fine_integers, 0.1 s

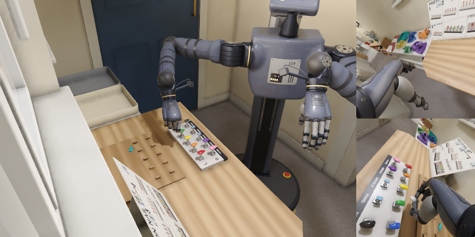R 335 -434 81, 1 -1 -100, 91 40 0, 4, tips 18 33 107, 18 58 108, 7 45 64, -10 42 58, -22 41 52. L 527 24 276, 0 0 -100, -100 0 0, 96, tips 15 12 123, 21 -106 124, 4 -106 125, -13 -107 122, -28 -104 102. Base. Camera 1306 -228 873, -79 -16 -59, -18 98 -2
33497,-43359,8132,17103,26253,-12,390,1750,3270,10678,1821,5843,10821,671,4478,6402,-973,4216,5759,-2181,4147,5219,52716,2399,27625,22215,-22210,-15,9600,1508,1199,12309,2108,-10568,12423,399,-10622,12529,-1253,-10688,12155,-2813,-10440,10220,0,0,0

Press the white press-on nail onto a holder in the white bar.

32095,-41922,7892,14977,27620,-58,59,1835,3525,10466,1936,5457,10654,672,4487,6404,-979,4230,5748,-2138,4106,5241,52706,2398,27634,22217,-22211,-8,9600,1508,1200,12309,2108,-10568,12423,399,-10622,12529,-1253,-10688,12155,-2813,-10441,10220,0,4,0
